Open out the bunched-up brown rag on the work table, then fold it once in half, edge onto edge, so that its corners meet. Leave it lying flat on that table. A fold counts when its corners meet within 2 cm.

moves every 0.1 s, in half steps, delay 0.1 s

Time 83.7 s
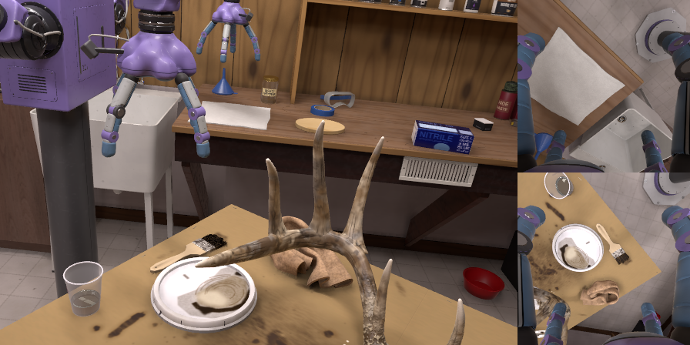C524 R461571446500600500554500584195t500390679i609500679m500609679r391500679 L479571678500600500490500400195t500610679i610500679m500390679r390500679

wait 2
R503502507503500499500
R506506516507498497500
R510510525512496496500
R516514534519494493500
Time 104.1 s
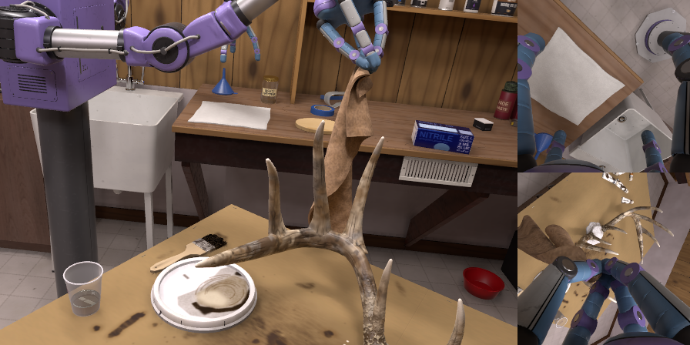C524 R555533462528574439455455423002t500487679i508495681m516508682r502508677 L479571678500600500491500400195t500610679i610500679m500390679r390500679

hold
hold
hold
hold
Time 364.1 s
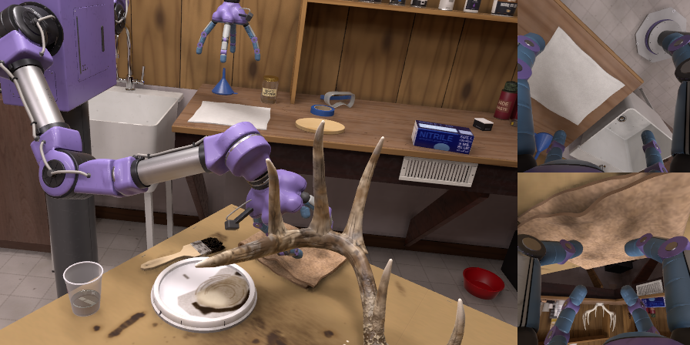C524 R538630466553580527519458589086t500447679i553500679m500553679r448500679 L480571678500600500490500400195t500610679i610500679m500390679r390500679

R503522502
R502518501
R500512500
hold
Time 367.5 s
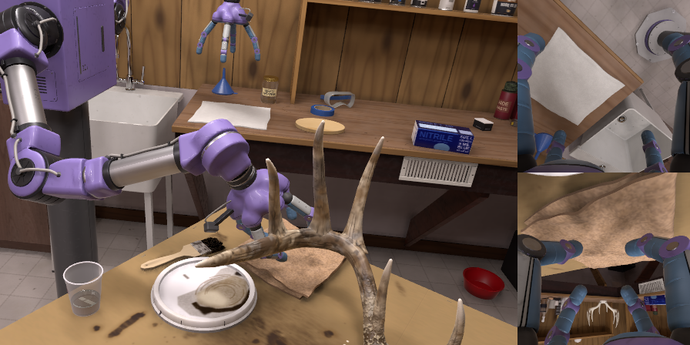C524 R529626457556579524522458588086t500447679i553500679m500553679r448500679 L479571678500600500491500400195t500610679i610500679m500390679r390500679

R530498520494528498500
R534498524492532497500
R534498524492532497500
R535498523492532497500
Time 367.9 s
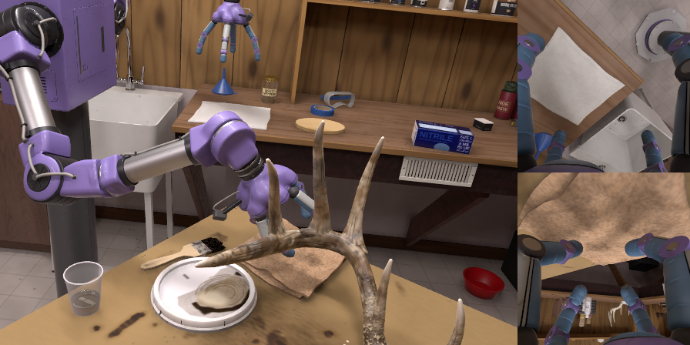C524 R536625461561579508540461583086t500447679i553500679m500553679r448500679 L479571678500600500491500400195t500610679i610500679m500390679r390500679

R535500523491534496500
R537498524491534496500
R537498524492532497500
R537500524491532499500
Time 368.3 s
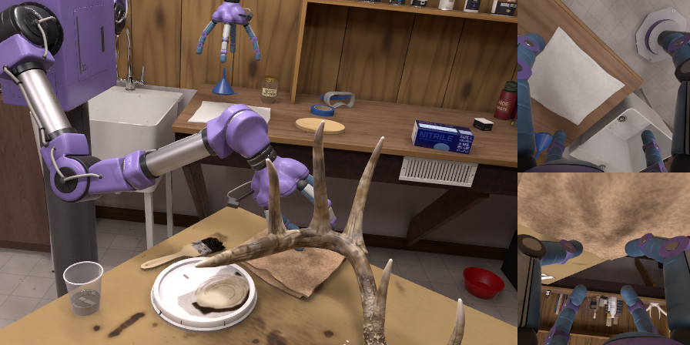C524 R544625465562578489558464573086t500447679i553500679m500553679r448500679 L479571678500600500491500400195t500610679i610500679m500390679r390500679

R536500526489534498500
R536498526491534496500
R537498524492534497500
R535500523492534497500
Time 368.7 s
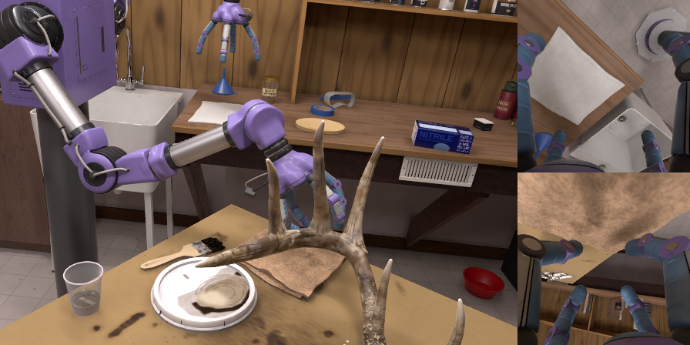C524 R551625469558576470574467559086t500447679i553500679m500553679r448500679 L479571678500600500491500400195t500610679i610500679m500390679r390500679

R536498526489532498500
R536498526489532498500
R539500525492532497500
R539500525492534497500
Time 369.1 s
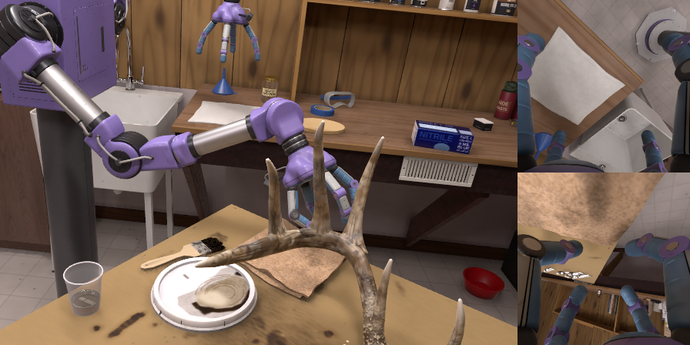C524 R559624473550572453585468542086t500447679i553500679m500553679r448500679 L479571678500600500491500400195t500610679i610500679m500390679r390500679

R537500524491532496500
R537500524489530498500
R534500522492528497500
R527498517494524498500
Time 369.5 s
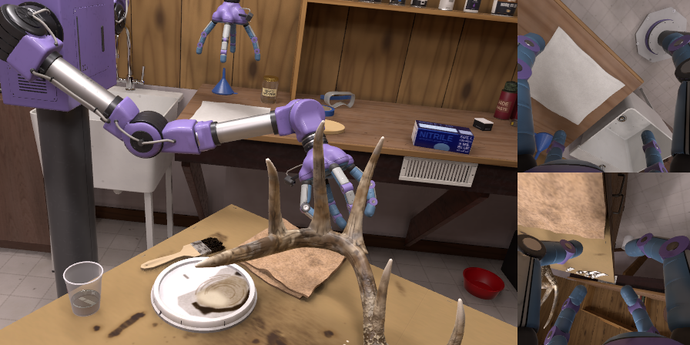C524 R566624478539568438592469523086t500447679i553500679m500553679r448500679 L480571678500600500491500400195t500610679i610500679m500390679r390500679

R518500512496516500500
R510500507498508499500
hold
hold
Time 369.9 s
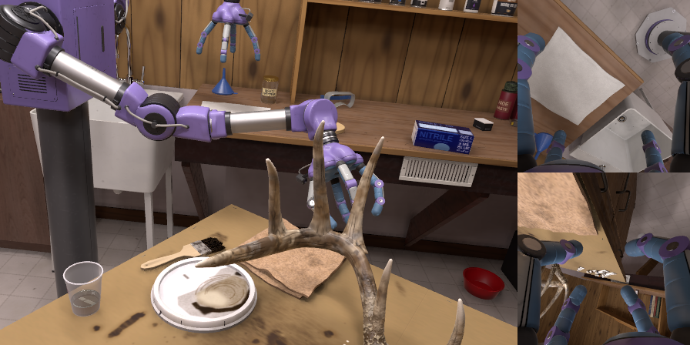C524 R569624479534567434593468516086t500447679i553500679m500553679r448500679 L479571678500600500491500400195t500610679i610500679m500390679r390500679

hold
R486490507503500502500t500488500i512500500m500512500r488500500
R470478517506502502500
R456464524509502501500
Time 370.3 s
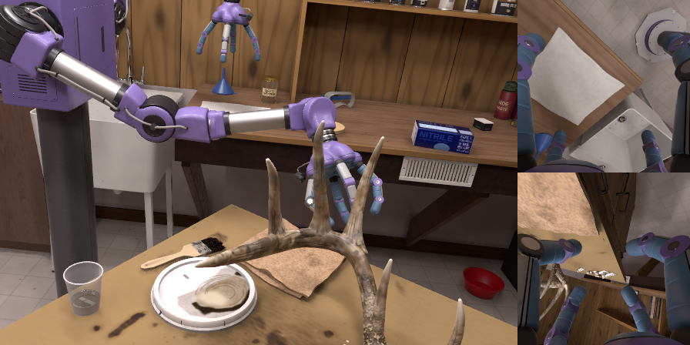C524 R565621481534568435594468516102t500439679i560500679m500560679r440500679 L479571678500600500491500400195t500610679i610500679m500390679r390500679

R445458529512504500500
R439452532513506501500
R437450535515506503500
R437450535514506504500
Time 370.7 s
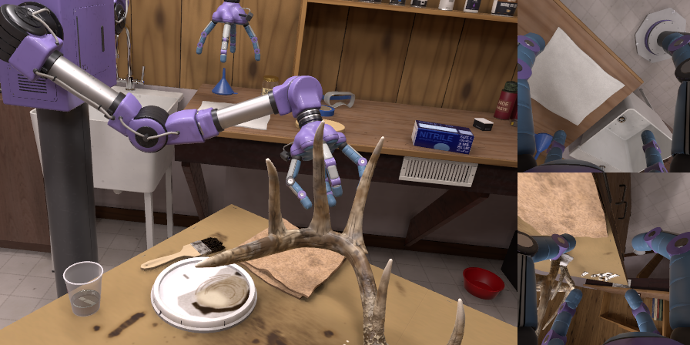C524 R553612488532574441594467510109t500436679i565500679m500564679r436500679 L479571678500600500491500400195t500610679i610500679m500390679r390500679

R437450535514506504500
R437450535514506504500
R435450534514506504500
R438452534514506504500
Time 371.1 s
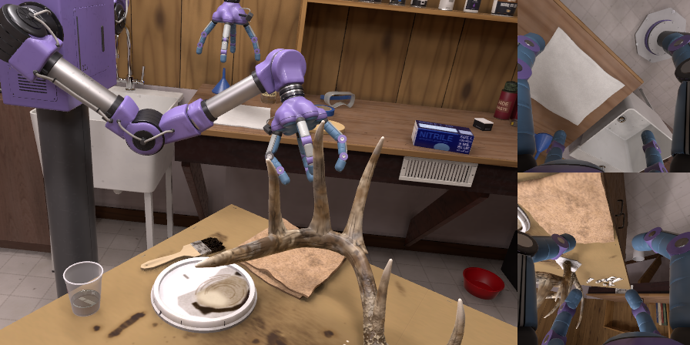C524 R539602495530580448595468504109t500435679i565500679m500564679r436500679 L479571678500600500491500400195t500610679i610500679m500390679r390500679

R444456531514504504500
R456464524509504504500
R470476517508504503500
R485488509
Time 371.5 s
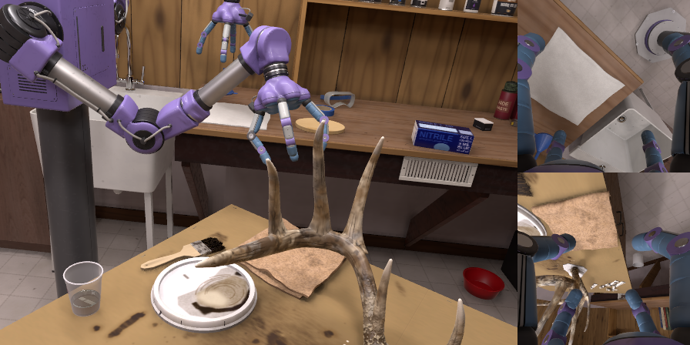C524 R529594501528584454595469500109t500435679i565500679m500564679r436500679 L479571678500600500491500400195t500610679i610500679m500390679r390500679

hold
hold
hold
hold
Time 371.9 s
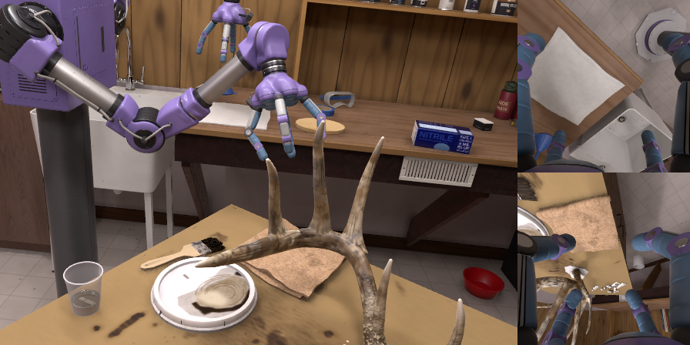C524 R529594501527585454595469499109t500435679i565500679m500564679r436500679 L479571678500600500491500400195t500610679i610500679m500390679r390500679

hold
hold
hold
hold
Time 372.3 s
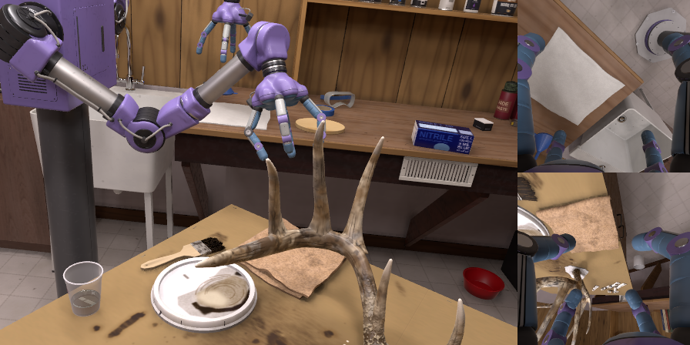C524 R529594501527585454595469499109t500435679i565500679m500564679r436500679 L479571678500600500491500400195t500610679i610500679m500390679r390500679

hold
hold
hold
hold
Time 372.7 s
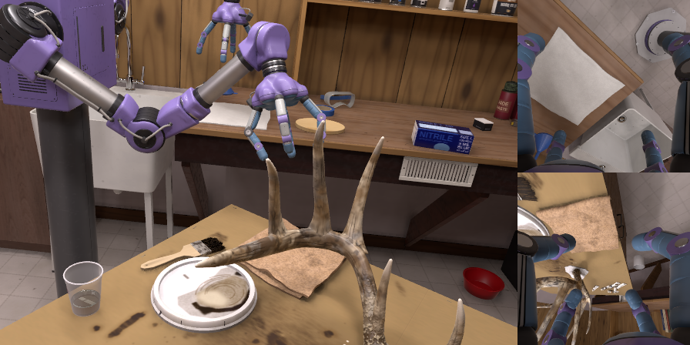C524 R529594501527585454595469499109t500435679i565500679m500564679r436500679 L479571678500600500491500400195t500610679i610500679m500390679r390500679

done
